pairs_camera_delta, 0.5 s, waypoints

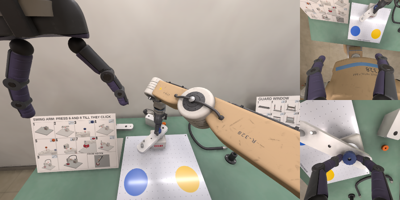R 49 176 658, 0 82 58, 31 -55 78, 30, tips 0 -25 145, 0 22 146. L -121 7 189, 0 82 58, 98 -13 18, 126, tips 0 75 146, 0 -74 147. Base. Camera 661, 0 -81 -58

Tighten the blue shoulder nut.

R: position x=+0 y=-3 z=-3 rotation rx=-0.2 ry=-45.9 rz=-32.6 grip=+17 thumb thumb_x=+0 thumb_y=-7 thumb_z=+0 index index_x=+0 index_y=+9 index_z=+0 | L: position x=+0 y=+0 z=+0
